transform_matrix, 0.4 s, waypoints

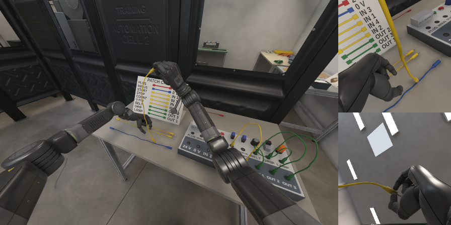R 607 66 1246, 54 79 30, -56 6 83, 1, tips 17 34 107, 19 56 109, 7 45 63, -10 43 56, -22 42 51. L 589 134 884, -22 -26 -94, -77 64 0, 17, tips 15 -25 124, 16 -69 125, 6 -44 74, -10 -40 66, -21 -39 59. Base. Head 0 34. Camera 107 1 1385, 79 0 -61, 0 -100 0
right matrix: -0.631 -0.560 0.536 0.607 0.612 0.064 0.788 0.066 -0.476 0.826 0.303 1.246; gripper: 0.001; thumb: 0.017 0.034 0.107; index: 0.019 0.056 0.109; middle: 0.007 0.045 0.063; ring: -0.010 0.043 0.056; little: -0.022 0.042 0.051
left matrix: -0.603 -0.767 -0.218 0.589 -0.720 0.642 -0.264 0.134 0.343 -0.002 -0.939 0.884; gripper: 0.017; thumb: 0.015 -0.025 0.124; index: 0.016 -0.069 0.125; middle: 0.006 -0.044 0.074; ring: -0.010 -0.040 0.066; little: -0.021 -0.039 0.059
base: 0.000 0.000 0.000
head: -0.001 0.601

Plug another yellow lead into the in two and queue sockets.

right matrix: -0.633 -0.558 0.536 0.607 0.612 0.064 0.788 0.066 -0.474 0.827 0.301 1.247; gripper: 0.000; thumb: 0.019 0.050 0.096; index: 0.022 0.041 0.099; middle: 0.007 0.044 0.064; little: -0.022 0.041 0.051
left matrix: -0.459 -0.867 -0.193 0.575 -0.749 0.495 -0.441 0.132 0.478 -0.058 -0.877 0.871; gripper: 0.010; thumb: 0.015 -0.030 0.124; index: 0.016 -0.065 0.125
head: -0.003 0.601
